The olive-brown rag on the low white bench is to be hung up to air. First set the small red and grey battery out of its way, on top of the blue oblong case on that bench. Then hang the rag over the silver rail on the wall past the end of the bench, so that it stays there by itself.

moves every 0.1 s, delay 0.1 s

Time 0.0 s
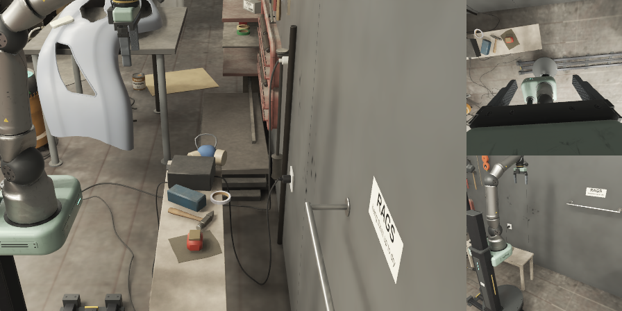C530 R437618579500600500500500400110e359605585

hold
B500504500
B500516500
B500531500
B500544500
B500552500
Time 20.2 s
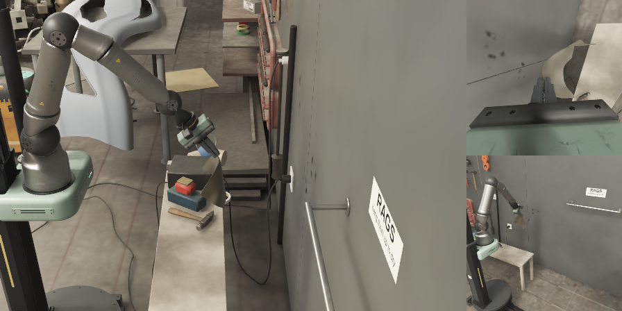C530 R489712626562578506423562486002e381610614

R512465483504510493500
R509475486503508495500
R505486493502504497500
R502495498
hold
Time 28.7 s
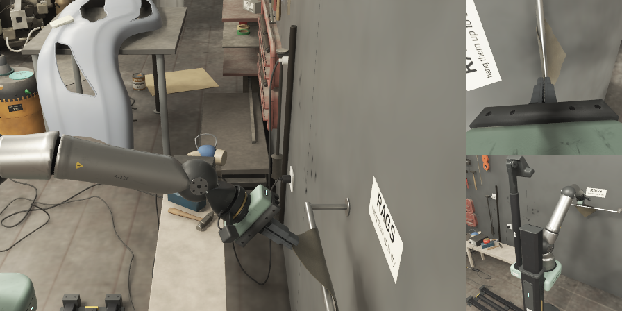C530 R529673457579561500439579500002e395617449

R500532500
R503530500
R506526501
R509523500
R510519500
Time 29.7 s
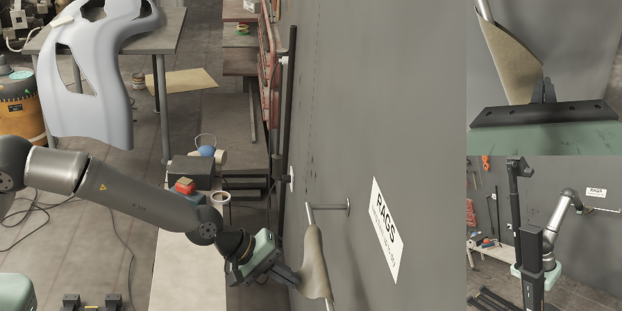C530 R533695458579561500439579500002e404622453

hold
hold
hold
hold
hold
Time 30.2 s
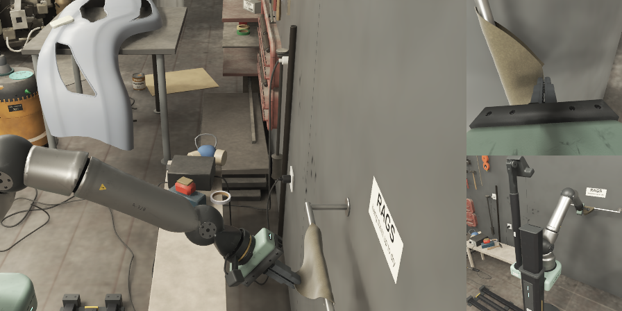C530 R533695458579561500439579500002e404622452

hold
R500500500500500500534
hold
hold
hold
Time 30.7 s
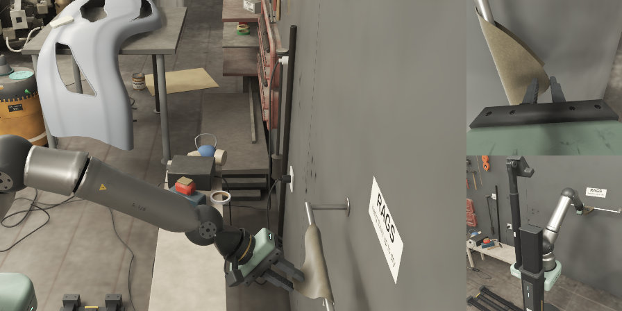C530 R533695458579561500439579500036e404622452

hold
R491496500
R478490500
R466483500
R459481500
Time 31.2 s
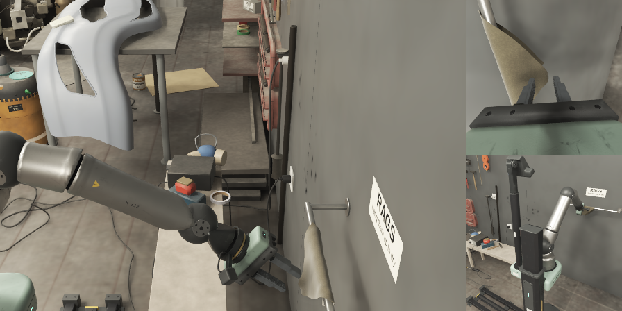C530 R526692457579561500439579500036e396617453

R457481500
R458481501
R467485501
R476489501
R487495500
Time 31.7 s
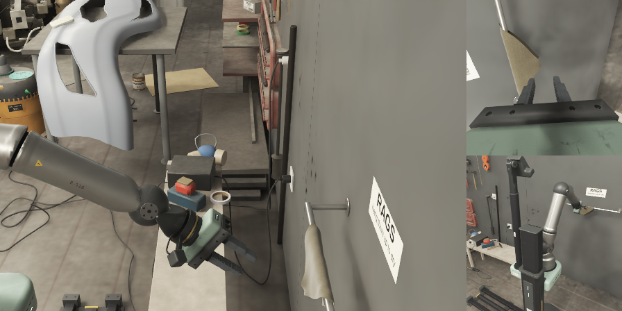C530 R505682457579561500439579500036e375608455

hold
hold
hold
hold
hold
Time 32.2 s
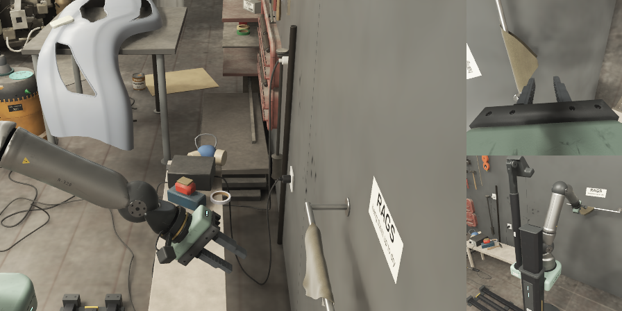C530 R503681457579561500439579500036e374608455

hold
R500499500
hold
hold
hold
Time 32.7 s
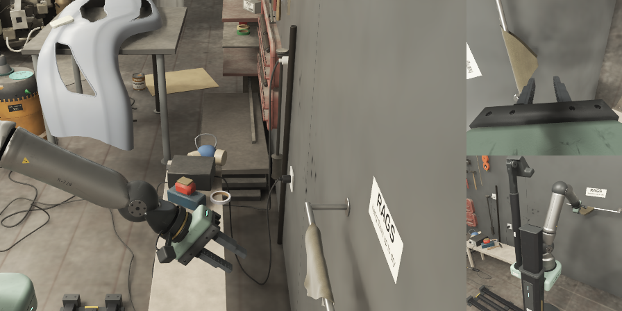C530 R503681457579561500439579500036e374608455

hold
hold
hold
hold
hold
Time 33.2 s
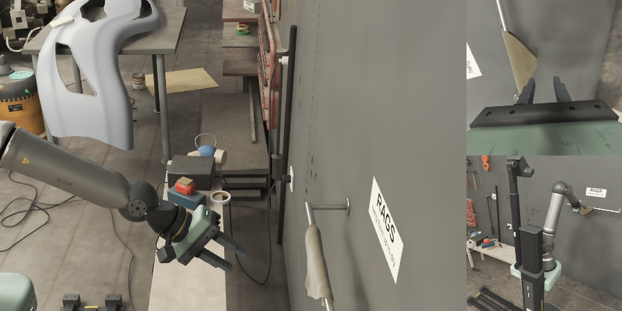C530 R503681457579561500439579500036e374608455

hold
hold
hold
hold
hold
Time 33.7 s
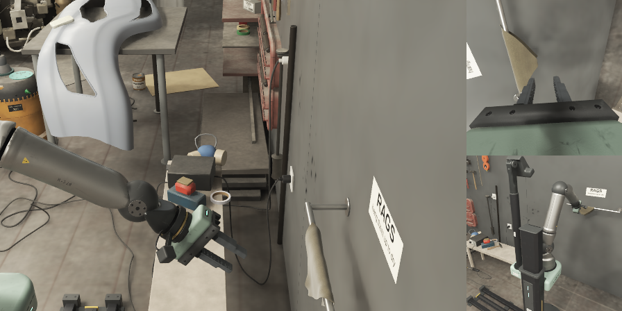C530 R503681457579561500439579500036e374608455

done
